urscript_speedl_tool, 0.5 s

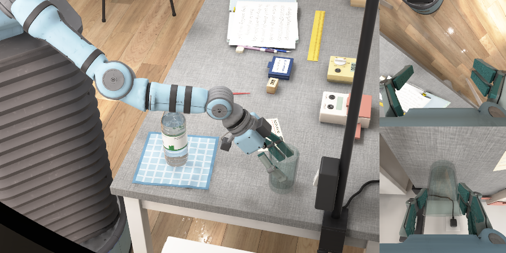R 171 1009 1004, 63 77 -12, 18 0 98, 67. L -183 905 1816, 0 100 0, -49 0 87, 120. Camera 1081, -3 66 75, 100 5 0

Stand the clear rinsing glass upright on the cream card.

speedl(in_tool([-0.034, -0.001, -0.040, -0.01, 0.00, 0.00]), a=5) # right
rq_move(146) # right
speedl(in_tool([0.000, 0.000, 0.000, 0.00, 0.00, 0.00]), a=5) # left
rq_move(0) # left
